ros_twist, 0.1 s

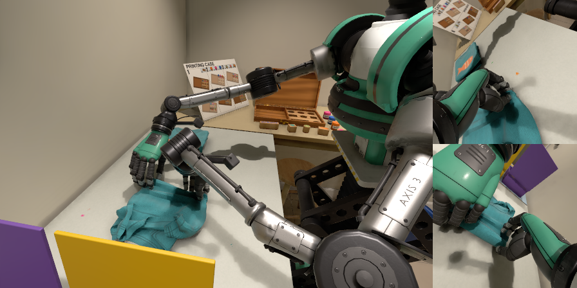R 577 122 40, 6 12 -99, 9 99 12, 34, tips 15 23 125, 23 72 126, 4 72 126, -14 73 123, -30 74 111. L 435 133 25, 0 5 -100, -1 100 5, 1, tips 18 -41 123, 26 -58 125, 5 -58 126, -13 -53 122, -28 -53 109. Base. Camera 307 592 438, 17 -87 -47, -98 -22 5

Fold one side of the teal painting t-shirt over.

right_twist: {linear: {x: 0.002, y: 0.001, z: 0.019}, angular: {x: 0.00, y: 0.00, z: 0.00}}
right_gripper: {position: 0.050}
right_thumb: {thumb_x: 0.005, thumb_y: 0.010, thumb_z: 0.002}
right_index: {index_x: 0.000, index_y: 0.000, index_z: 0.000}
right_middle: {middle_x: 0.000, middle_y: 0.000, middle_z: 0.000}
right_ring: {ring_x: 0.003, ring_y: 0.017, ring_z: -0.005}
right_little: {little_x: 0.009, little_y: 0.021, little_z: -0.004}
left_twist: {linear: {x: 0.000, y: 0.000, z: 0.000}, angular: {x: 0.00, y: 0.00, z: 0.00}}
left_gripper: {position: 0.000}
left_thumb: {thumb_x: 0.000, thumb_y: 0.000, thumb_z: 0.000}
left_index: {index_x: 0.000, index_y: 0.000, index_z: 0.000}
left_middle: {middle_x: 0.000, middle_y: 0.000, middle_z: 0.000}
left_ring: {ring_x: 0.000, ring_y: 0.000, ring_z: 0.000}
left_little: {little_x: 0.000, little_y: 0.000, little_z: 0.000}
cmd_vel: {linear: {x: 0.000, y: 0.000}, angular: {z: 0.00}}
